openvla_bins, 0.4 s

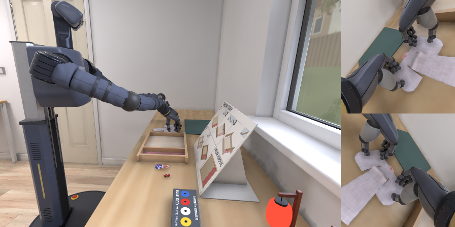R 13 115 1184, -2 97 23, 87 -10 48, 33, tips 15 23 124, 21 71 125, 4 71 125, -13 71 122, -27 73 110. L 10 84 1314, -1 97 24, -91 -11 41, 33, tips 15 -23 125, 21 -71 125, 4 -71 125, -13 -71 122, -28 -73 109. Base. Camera 408, 2 -97 -24

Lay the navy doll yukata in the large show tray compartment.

128 127 131 128 128 128 44 127 132 128 128 124 128 128 124 128 128 123 128 128 125 128 128 129 124 128 128 128 44 128 124 128 128 132 128 128 132 128 128 132 128 128 133 128 128 128 128
